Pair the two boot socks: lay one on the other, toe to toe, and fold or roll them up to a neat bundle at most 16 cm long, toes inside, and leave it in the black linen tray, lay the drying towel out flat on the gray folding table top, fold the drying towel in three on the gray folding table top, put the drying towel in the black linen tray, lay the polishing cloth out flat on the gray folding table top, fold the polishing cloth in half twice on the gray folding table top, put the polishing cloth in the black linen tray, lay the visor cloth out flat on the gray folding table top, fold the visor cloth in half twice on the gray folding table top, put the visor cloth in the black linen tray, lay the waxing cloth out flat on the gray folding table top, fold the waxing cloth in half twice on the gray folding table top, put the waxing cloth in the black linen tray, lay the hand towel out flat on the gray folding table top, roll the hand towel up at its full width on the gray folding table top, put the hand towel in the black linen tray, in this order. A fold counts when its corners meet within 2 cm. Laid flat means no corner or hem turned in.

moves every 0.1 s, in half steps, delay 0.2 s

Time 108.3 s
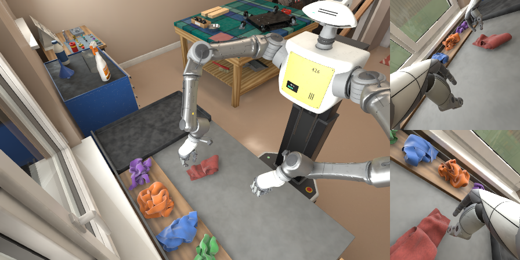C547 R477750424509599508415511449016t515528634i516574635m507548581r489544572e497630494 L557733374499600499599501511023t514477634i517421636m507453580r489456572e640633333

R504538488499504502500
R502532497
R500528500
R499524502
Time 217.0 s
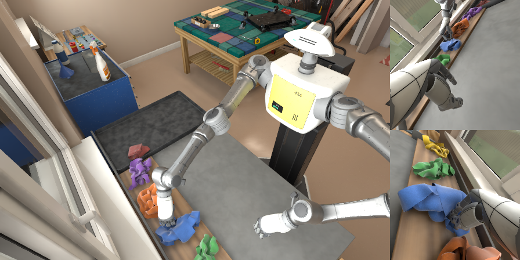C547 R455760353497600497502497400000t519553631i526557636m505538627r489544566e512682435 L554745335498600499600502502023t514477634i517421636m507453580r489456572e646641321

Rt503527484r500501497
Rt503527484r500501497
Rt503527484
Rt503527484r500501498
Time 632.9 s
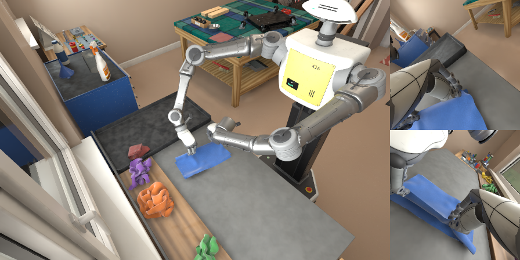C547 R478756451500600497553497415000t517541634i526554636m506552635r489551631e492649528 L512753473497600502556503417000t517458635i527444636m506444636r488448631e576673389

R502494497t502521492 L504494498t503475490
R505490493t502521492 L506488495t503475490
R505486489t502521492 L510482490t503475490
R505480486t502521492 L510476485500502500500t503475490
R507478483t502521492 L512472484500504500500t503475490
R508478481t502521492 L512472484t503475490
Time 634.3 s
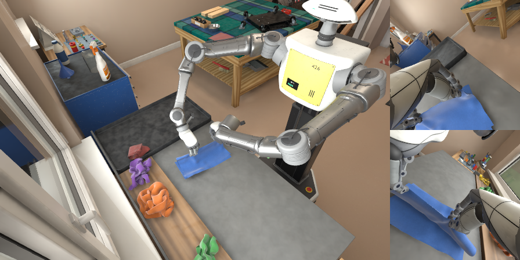C547 R481747442499600498552498415000t517541634i526554636m506552635r489551631e492642523 L517741464496600502553504415000t517458635i527444636m506444636r488448631e579665378

R515480472t502521492 L522478469t503475490
R515484472t502521492 L522480469t503475490
R514486473t502521492 L521484473t503475490
R512488476t502521492 L518488478t503475490
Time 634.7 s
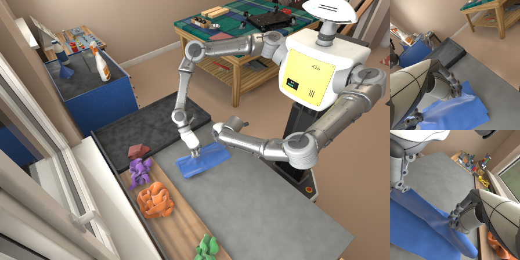C547 R484743436499600498552498415000t517541634i526554636m506552635r489551631e492639519 L520737458496600502553504415000t517458635i527444636m506444636r488448631e583662371

R509492484t502521492 L513492485t503475490
R506494492497500500500t502521492 L510496492t503475490
R500498500t502521492 L503500502500500497500t503475490
R494502508496500499500t502521492 L498504510498500496500t503475490
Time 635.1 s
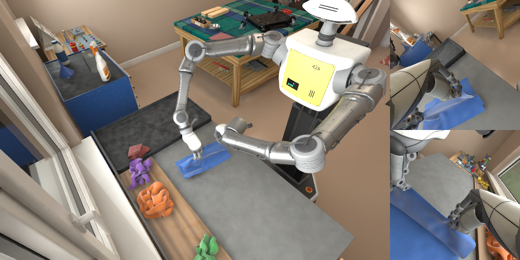C547 R487741432499600498552498415000t517541634i526554636m506552635r489551631e492638516 L523735453496600502552504415000t517458635i527444636m506444636r488448631e586660366

R488506516495500497500t502521492 L493508520495500497500t503475490
R487512522495500497500t502521492 L490514528494500498500t503475490
R484514526496500499500t502521492 L487516532494498498500t503475490
R486514527496500499500t502521492 L487516532497500498500t503475490
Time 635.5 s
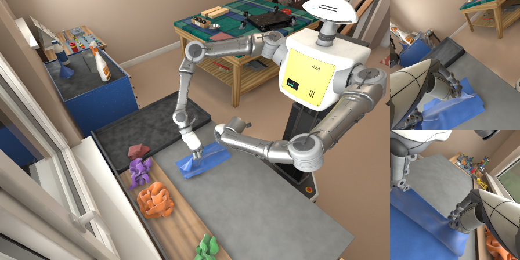C547 R486742433501600495552495415000t517541634i526554636m506552635r489551631e492640519 L522736454498600501552501415000t517458635i527444636m506444636r488448631e584660369

R488514524494500498500t502521492 L488518531497500498500t503475490
R489516522495500497500t502521492 L490518527495500497500t503475490
R488516521495500497500t502521492 L491518523492500497500t503475490
R489516519492500497500t502521492 L491520523492500497500t503475490
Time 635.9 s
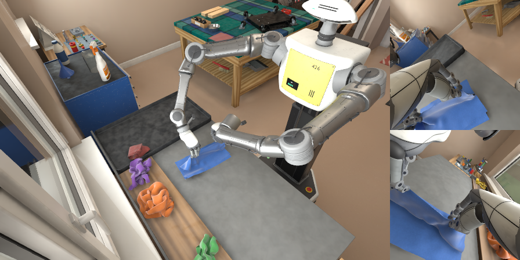C547 R483746438502600492552492415000t517541634i526554636m506552635r489551631e492645524 L518740460500600497552498415000t517458635i527444636m506444636r488448631e579662376

R490518518492500497500t502521492 L494522523494498498500t503475490
R491520516492500497500t502521492 L495522521495498497500t503475490
R491520516492500497500t502521492 L495522518493500495500t503475490
R492520514492500497500t502521492 L495524518492500497500t503475490
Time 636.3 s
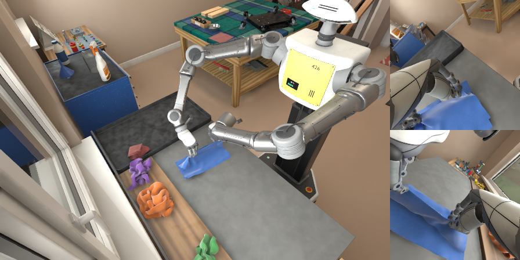C547 R480749442505599487552486416000t517541634i526554636m506552635r489551631e492650528 L515744465503600492553492415000t517458635i527444636m506444636r488448631e574663384

R492522514493500495500t502521492 L496524517492500497500t503475490
R494522513493500495500t502521492 L497526515493500495500t503475490
R494524513492500497500t502521492 L497526515493500495500t503475490
R495522511492500497500t502521492 L498526513492500497500t503475490
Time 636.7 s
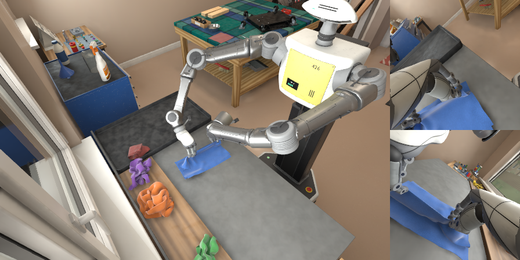C547 R479754445508598482551480416000t517541634i526554636m506552635r489551631e494657530 L513750468506599487552486416000t517458635i527444636m506444636r488448631e572665392

R496522509492500497500t502521492 L498528513492500497500t503475490
R496524509492500497500t502521492 L500528514492500497500t503475490
R498520506t502521492 L499524512494500498500t503475490
R499516504497500498500t502521492 L500518507496500499500t503475490
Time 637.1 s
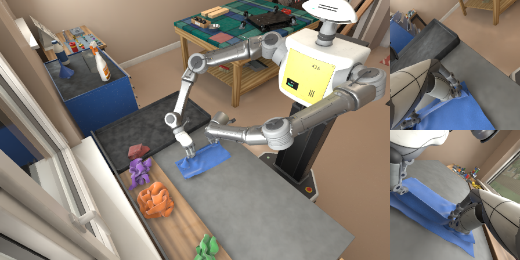C547 R477759447511597477551474418000t517541634i526554636m506552635r489551631e495663531 L512755470510598482552480417000t517458635i527444636m506444636r488448631e570669399

R500514503t502521492 L502512504498500499500t503475490
R500508500t502521492 Lt503475490
Rt502521492 Lt503475490
Rt502521492 Lt503475490
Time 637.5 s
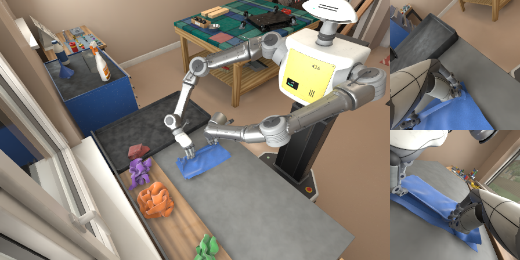C547 R477763448513596474550471418000t517541634i526553636m506552635r489551631e496668531 L511760472511597479551476417000t517458635i527444636m506445636r488448631e569671404

Rt502521492 Lt503475490
R500496500t502517493i496490496m501497498r500503501 Lt503475490
R499494502t500504497i499503499m501507499r500512501 Lt503475490
R499492502500500503500t498491499i501515500m501519501r500518501 Lt503475490
R499492502t498486501i500518501m500516501r500518500 Lt503475490
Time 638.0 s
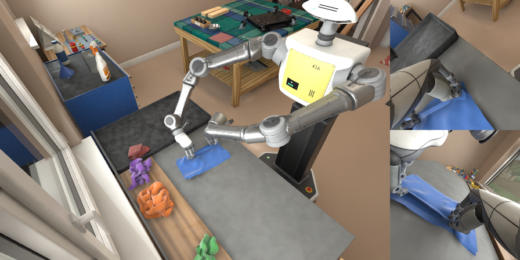C547 R477763448513596474550471418000t517541634i526554636m506553635r489552631e496668531 L511760472511597479551476417000t517458635i527444636m506445636r488448631e569671404

R500492503502500501500t497484501i499518499m500515500r500511499 Lt503475490
R502494504504500501500t499492501i499509500m500506500r500506499 Lt503475490
R502492504503500502500i499502499 Lt503475490
R501492506503500502500r500502500 Lt503475490
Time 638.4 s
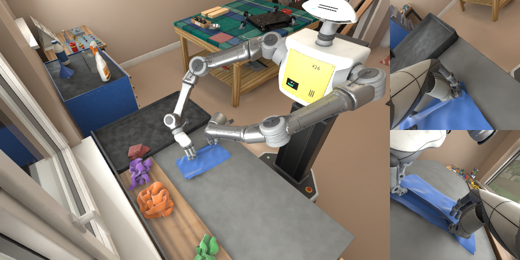C547 R476762449512596475550472418025t515530634i526571636m507570636r489571632e496667531 L511760472511597479551476417000t517457635i527444636m506445636r488449631e569671404

R501492506t500501500 Lt503475490
R502492504502500501500 Lt503475490
R502494501502500501500 Lt503475490
R503496500502500501500 Lt503475490
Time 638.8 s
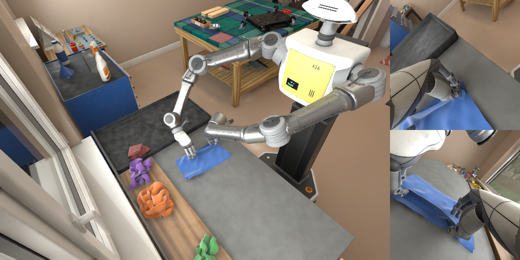C547 R475761450511597477550474418030t515527634i525574635m507574636r489574631e496665532 L511760472511597479551476417000t517457635i527444636m506445636r488449631e569671404

Lt503475490
Lt503475490
Lt503475490
Lt503475490
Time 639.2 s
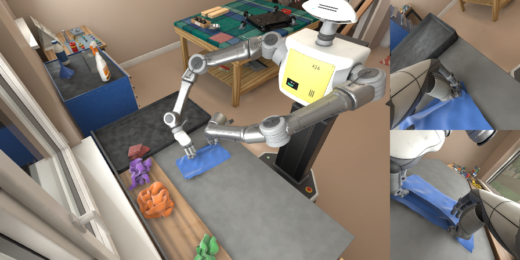C547 R475761450511597478551475417030t515528634i525574635m507574636r489574631e495664532 L511760472511597479551476417000t517457635i527444636m506445636r488449631e569671404

Lt503475490
R500492500502500501500 Lt503475490
R498484499505500503500 Lt503475490
R496480499508500506500 Lt503475490
R491478499513500506500 Lt503475490
R485482497511500505500 Lt503475490
R481488496508500506500 Lt503475490
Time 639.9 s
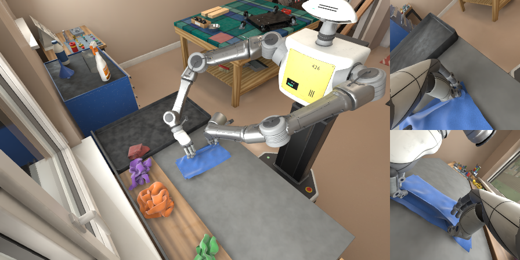C547 R474759450508598481551479417030t515528634i525574635m507574636r489574631e495661532 L511760472511597479551476417000t517457635i527444636m506445636r488449631e569671404

R479494495507500505500 Lt503475490
R476496493505500503500 Lt503475490
R477498491506500502500 Lt503475490
R474498489507500505500 Lt503475490
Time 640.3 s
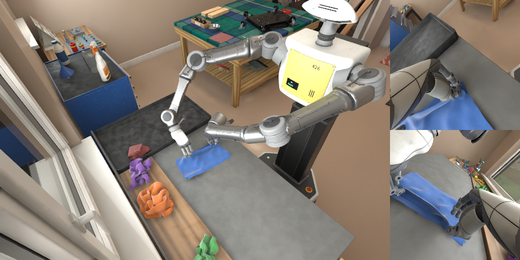C547 R469756450505599487552487415030t515528634i525574635m507574636r489574631e494657528 L511760472511597479551476417000t517457635i527444636m506445636r488449631e569671404

R470496486507500505500 Lt503475490
R470498486505500503500 Lt503475490
R472500488505500503500 Lt503475490
R478502489 Lt503475490
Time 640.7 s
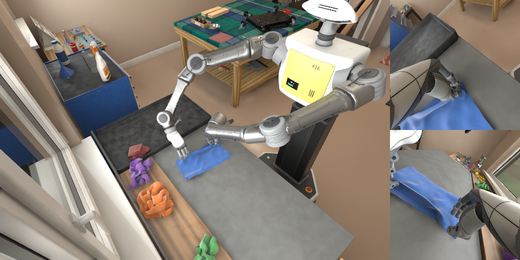C547 R463756448503600491552491415030t515528634i525574635m507574636r489574631e494659521 L511760472511597479551476417000t517457635i527444636m506445636r488449631e569671404

R487500494503500502500 Lt503475490
Lt503475490
Lt503475490
R504496501 Lt503475490
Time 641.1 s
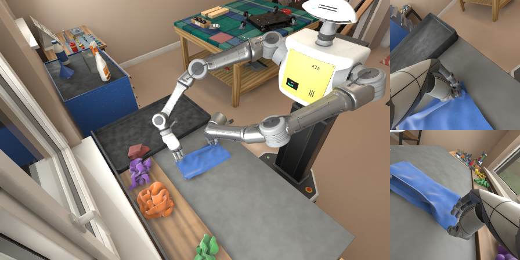C547 R458757445502600494552494415030t515528634i525574635m507574636r489574631e495662515 L511760472511597479551476417000t517457635i527444636m506445636r488449631e569671404

Lt503475490
Lt503475490
Lt503475490
R513498502499502502500 Lt503475490
R524498507e495484514 Lt503475490
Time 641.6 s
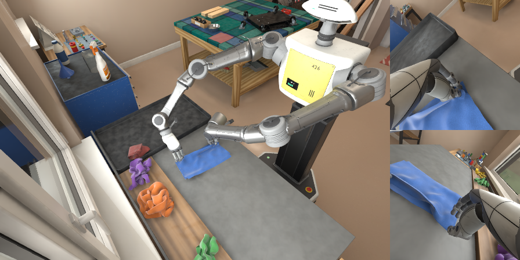C547 R457757445501600494552495415030t515528634i525574635m507574636r489574631e495662515 L511760472511597479551476417000t517457635i527444636m506445636r488449631e569671404

R534500511502504501500 Lt503475490
R536504511502506501500 Lt503475490
R534506507502508501500 Lt503475490
R525506506 Lt503475490
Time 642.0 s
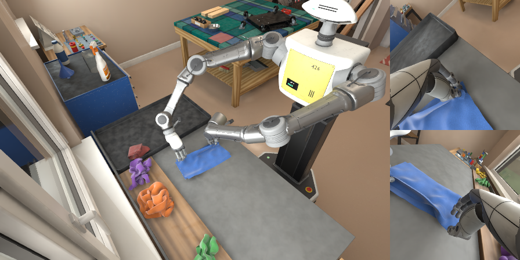C547 R462758447500600495550495414030t515528634i525574635m507574636r489574631e493658519 L511760472511597479551476417000t517457635i527444636m506445636r488449631e569671404

R517506504 Lt503475490
R510510502500502500500 Lt503475490
R509516501 Lt503475490
R507518500 Lt503475490
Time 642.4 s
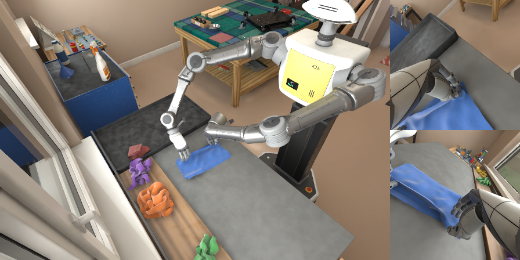C547 R466760448499600495547496412030t515528634i525574635m507574636r489574631e493656523 L511760472511597479551476417000t517457635i527444636m506445636r488449631e569671404

R504516501 Lt503475490
R503512500 Lt503475490
Lt503475490
Lt503475490
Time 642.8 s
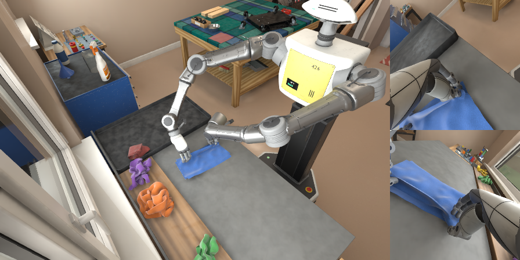C547 R467764448500600495547496412030t515528634i525574635m507574636r489574631e494659522 L511760472511597479551476417000t517457635i527444636m506445636r488449631e569671404

Lt503475490
Lt503475490
R502498501 Lt503475490
R502500501 Lt503475490
R503502500 Lt503475490
Lt503475490
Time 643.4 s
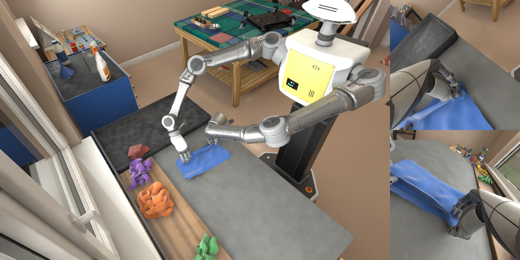C547 R467764448499600495547496412029t515528634i525574635m507574636r489574631e494660522 L511760472511597479551476417000t517457635i527444636m506445636r488449631e569671404

R504502501 Lt503475490
Lt503475490
Lt503475490
Lt503475490
Rm499501500 Lt503475490
Lt503475490
Lt503475490
Ri501501501m500501500 Lt503475490
Rt500503500i500498500m500497500r500497500 Lt503475490
R504502498t501505500i500496500m501496500r500495500 Lt503475490
Ri500495500m500496500 Lt503475490
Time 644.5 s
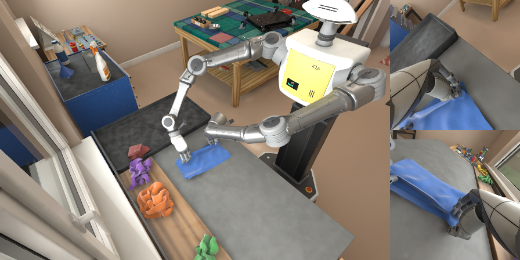C547 R467764448499600495547496412029t515528634i525573635m506574635r489574631e494660522 L511760472511597479551476417000t517457635i527444636m506445636r488449631e569671404

R505502496t501505500i500495500m500495500r500495500 Lt503475490
Rt501504500i500495500m500495500r500495500 Lt503475490
R506502499t501504500i500495500m500495500r500495500 Lt503475490
R506502499t501505500i500495500m500495500r500495500 Lt503475490
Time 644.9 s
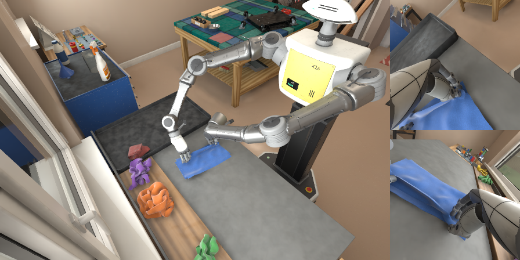C547 R467764448499600495547496412020t515532634i525568635m506569635r489568631e494660521 L511760472511597479551476417000t517457635i527444636m506445636r488449631e569671404

R506502499t501506500i500494500m500495500r500495500 Lt503475490
R504502498t501506500i500494500m500495500r500495500 Lt503475490
R504502498t501506500i500494500m500495500r500495500 Lt503475490
R506502499t501506500i500493500m500494500r500495500 Lt503475490
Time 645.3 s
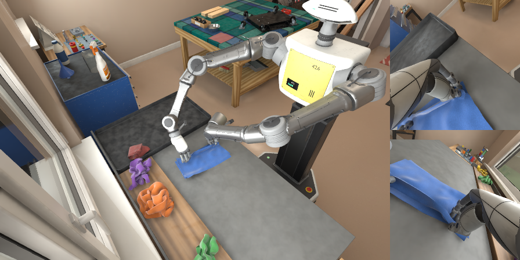C547 R467764447500600495547496412011t516536635i525563636m506564636r489562631e494660521 L511760472511597479551476417000t517457635i527444636m506445636r488449631e569671404

R506502499t501506499i500493499m500494499r500495500 Lt503475490
Rt501507499i500492498m500494499r500494500 Lt503475490
R504502498m500494499r500494500 Lt503475490
Rt501503499i499498499m500495500 Lt503475490
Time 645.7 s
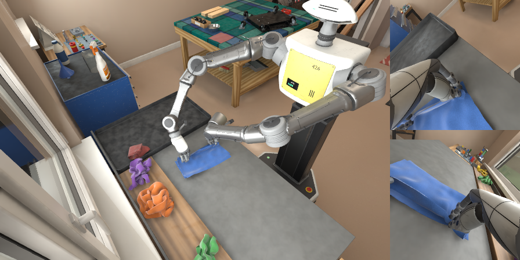C547 R468764446499600495547496412001t517540635i525556636m507558636r489556632e494660521 L511760472511597479551476417000t517457635i527444636m506445636r488449631e569671404

R507502497t501504499m500497500 Lt503475490
Rt501509498i498496499m500499499 Lt503475490
Rt502514496i498493498m500498498 Lt503475490
Rt502516495i498492497 Lt503475490
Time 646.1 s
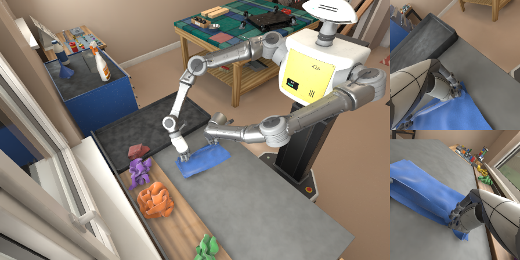C547 R468764446499600495547496412000t516539635i525555636m507554636r489551632e494660521 L511760472511597479551476417000t517457635i527444636m506445636r488449631e569671404

Rt502515495 Lt503475490
Rt502515495 Lt503475490
Rt502517494i498490496m499496498 Lt503475490
Rt503524491i497486495m499494497 Lt503475490
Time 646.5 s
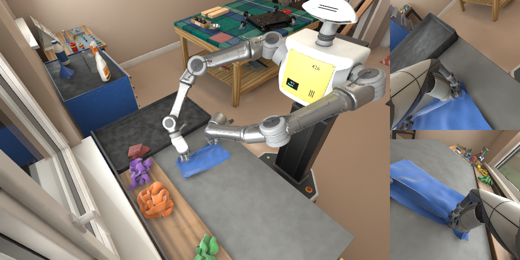C547 R468764446499600495547496412000t517541635i525556636m507556635r489551632e494660521 L511760472511597479551476417000t517457635i527444636m506445636r488449631e569671404

Rt503525490m499493497 Lt503475490
Rt503525490 Lt503475490
Rt503525490i497486494 Lt503475490
Rt503525490 Lt503475490
Rt503525490 Lt503475490
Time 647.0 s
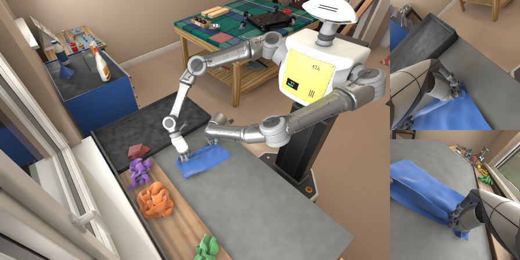C547 R468764446499600495547496412000t517541635i525555636m506555635r489551632e494660521 L511760472511597479551476417000t517457635i527444636m506445636r488449631e569671404

Rt503526490 Lt503475490
Rt503525490 Lt503475490
R503498500t503525490 Lt503475490
R504494498500498500500t503525490 Lt503475490
R504488498t503525490i494488495 Lt503475490
R506482499503496500500t503525491 Lt503475490
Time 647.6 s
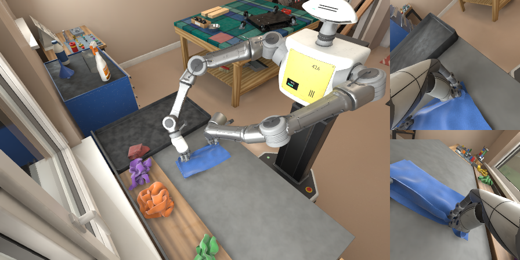C547 R468764446499600495547496412000t517542635i528554636m506555635r489551632e494660521 L511760472511597479551476417000t517457635i527444636m506445636r488449631e569671404

R507478497t503524491 Lt503475490
R506478495502496501500t503524490i495486494 Lt503475490
R505478496t503523490 Lt503475490
R505478496502496501500t503524490m500493497 Lt503475490
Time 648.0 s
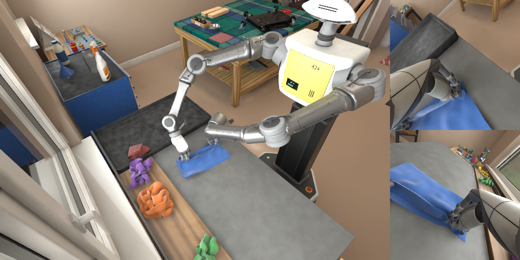C547 R469761445500600496549497413000t517544635i527555636m506554635r489551632e493657520 L511760472511597479551476417000t517457635i527444636m506445636r488449631e569671404

R507482497t503524490 Lt503475490
R505486496500498500500t503524490 Lt503475490
Rt503524490 Lt503475490
Rt503524490 Lt503475490
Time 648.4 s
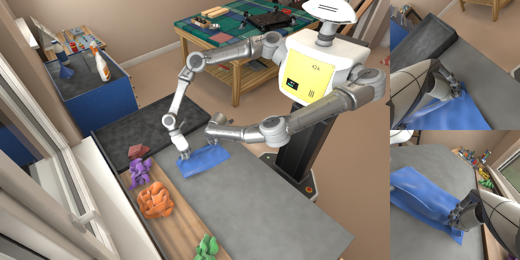C547 R469757445499600497551498414000t517544635i528555636m507554635r489551632e493654520 L511760472511597479551476417000t517457635i527444636m506445636r488449631e569671404

Rt503524490 Lt503475490
Rt503524490 Lt503475490
Rt503524490 Lt503475490
R503494500t503524490 L505492496502500501500t503475490
R504492498t503524490 L506484495505500503500t503475490
R503486495t503524490 L508472489510500507500t503475490
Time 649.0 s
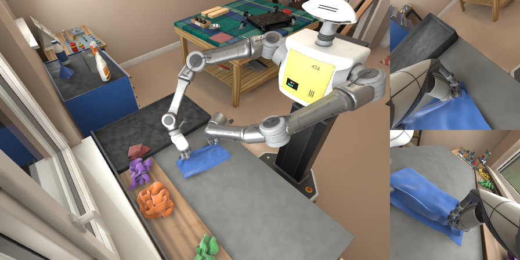C547 R469757444499600497551498414000t517544635i528555636m507554636r489551632e493653520 L511760472511597479551476417000t517457635i527444636m506445636r488449631e569671404

R505482493t503524490 L510466485514500508500t503475490
R504478491t503524490 L510464485516500509500t503475490
R504478491500498500500t503524490 L510466485516500509500t503475490
R506476492t503524490 L510466485516500509500t503475490
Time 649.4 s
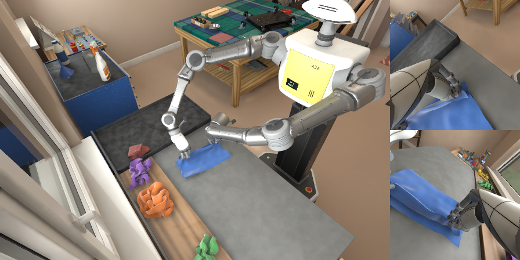C547 R469755443499600497551498414000t517544635i528555636m507554636r489551632e492652520 L512755470507599485552484416000t517457635i527445636m506445636r488449631e571669397

R507476490t503524490 L512468484516500509500t503475490
R506474487t503524490 L513468482514500508500t503475490
R508474486t503524490 L511466481513500506500t503475490
R509474487t503524490 L513468482t503475490
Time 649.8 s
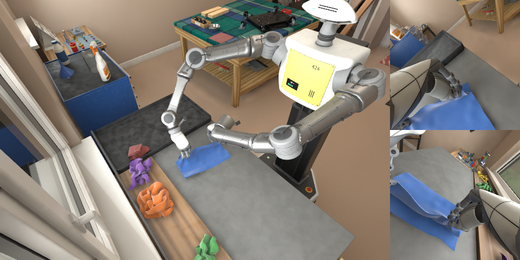C547 R470750442499600497552498415000t517544635i528555636m507554636r489551632e492649519 L514748468500600496553497415000t517457635i527445636m506445636r488449631e575669386

R510474485t503524490 L513470485t503475490
R512470484t503524490 L513468485t503475490
R514470483t503524490 L514468480t503475490
R515468482t503524490 L515470479t503475490
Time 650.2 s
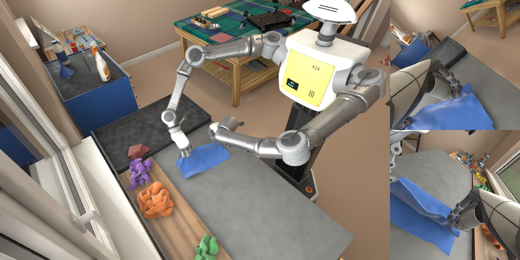C547 R471745438499600497552498415000t517544635i528555636m507554636r489551632e492645518 L516742464497600502553503415000t517457635i527445636m506445636r488449631e579666378

R517468480t503524490 L517472480t503475490
R517468480t503524490 L515470482t503475490
R515468479t503524490 L514470480t503475490
R514470480t503524490 L514470483t503475490
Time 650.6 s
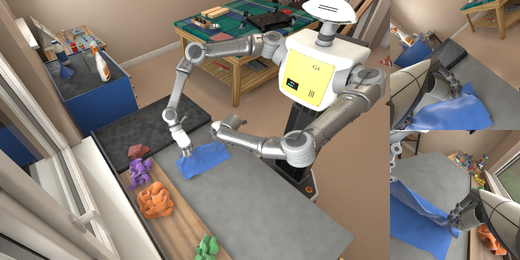C547 R474739435499600497552498415000t517544635i528555636m507554636r489551632e492640517 L518736460497600502553503415000t517457635i527445636m506445636r488449631e581662373

R513470482t503524490 L513472485t503475490
R512470484t503524490 L513470485t503475490
R512468484t503524490 L513470485t503475490
R514466483t503524490 L513468485t503475490
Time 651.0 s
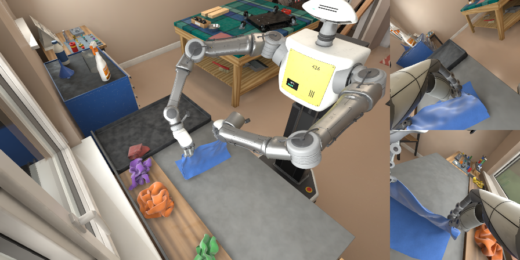C547 R476733431499600497552498415000t517544635i528555636m507554636r489551632e492636516 L520730456497600502553503415000t517457635i527445636m506445636r488449631e583657369

R514464483t503524490 L512468484t503475490
R513464485t503524490 L512468484t503475490
R512468486t503524490 L513470485t503475490
R511474488t503524490 L511472488t503475490
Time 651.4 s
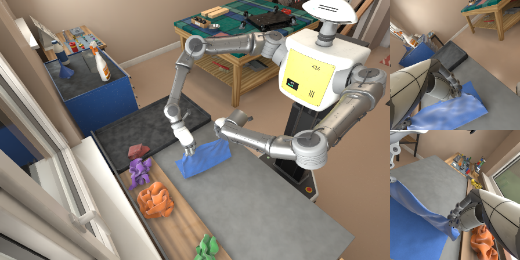C547 R478726427499600497552498415000t517544635i528555636m507554636r489551632e492631514 L523723453497600502553503415000t517457635i527445636m506445636r488449631e585653365

R510480490t503524490 L509478491t503475490
R506486495t503524490 L505488493t503475490
R504494498t503524490 Lt503475490
Rt503524490 Lt503475490
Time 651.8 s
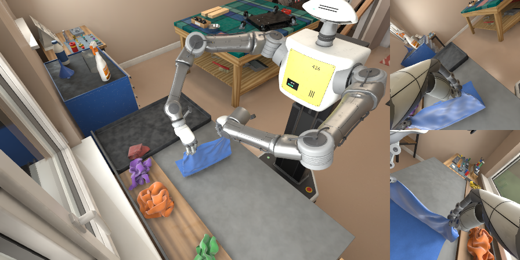C547 R480721424499600497552498415000t517544635i528555636m507554636r489551632e493627513 L524718450497600502553503415000t517457635i527445636m506445636r488449631e587649362

R503498500t503524490 Lt503475490
Rt503524490 L504498501502500501500t503475490
Rt503524490 Lt503475490
Rt503524490 Lt503475490
